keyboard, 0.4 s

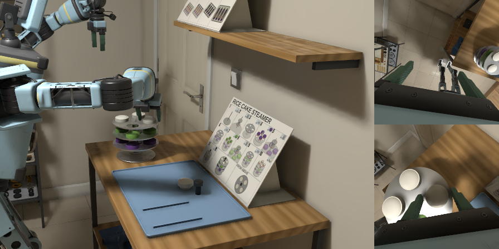R -140 551 1726, 7 87 49, 99 0 -14, 69. L -409 321 2088, 0 100 0, 48 0 -88, 110. Base. Camera 725, 1 32 95, 100 -2 0

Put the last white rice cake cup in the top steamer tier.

R> d11 r26 s21
